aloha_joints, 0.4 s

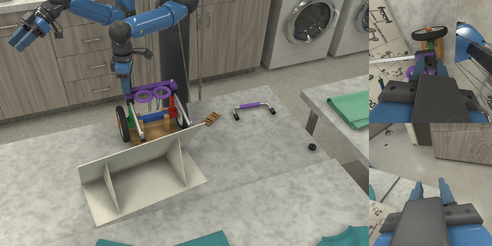R joints 48 -4 129 0 -60 0, 412 -581 415, 61 -67 -42, -74 -67 0, 40. L joints -47 42 55 0 -97 -49, 484 -216 260, 0 0 -100, -99 10 0, 28. Torso joints 838. Base. Camera 1556 -111 1062, -73 7 -68, 10 100 0
[-0.816, 0.737, 0.964, 0.004, -1.701, -0.855, 0.30, 0.830, -0.074, 2.258, -0.008, -1.052, 0.007, 0.43, 0.838, 0.000, 0.000, 0.000]

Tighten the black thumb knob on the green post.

[-0.815, 0.737, 0.960, 0.004, -1.698, -0.905, 0.20, 0.829, -0.073, 2.257, -0.010, -1.052, 0.008, 0.43, 0.838, 0.000, 0.000, 0.000]
